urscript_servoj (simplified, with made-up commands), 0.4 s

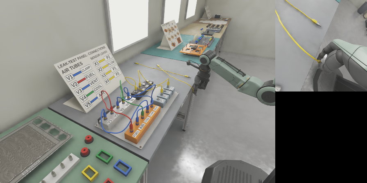R joints 15 7 104 -15 -105 77, 513 -138 835, 8 37 -93, -8 -92 -38, 0, tips 15 44 147, 29 65 150, 8 53 85, -13 48 76. Torso joints 692. Base. Camera 373 808 1410, 45 -70 -55, -85 -53 -2
servoj([0.2581, 0.1187, 1.8128, -0.2591, -1.8381, 1.3478])
rq_move(255)
set_thumb([0.015, 0.044, 0.147])
set_index([0.029, 0.065, 0.150])
set_middle([0.008, 0.053, 0.085])
set_ring([-0.013, 0.048, 0.076])
set_torso([0.692])
set_base([0.000, 0.000, 0.0000])

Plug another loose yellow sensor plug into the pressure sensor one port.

servoj([0.2580, 0.1189, 1.8131, -0.2592, -1.8390, 1.3477])
set_thumb([0.025, 0.067, 0.138])
set_index([0.027, 0.041, 0.138])
set_middle([0.008, 0.053, 0.078])
set_ring([-0.013, 0.050, 0.071])
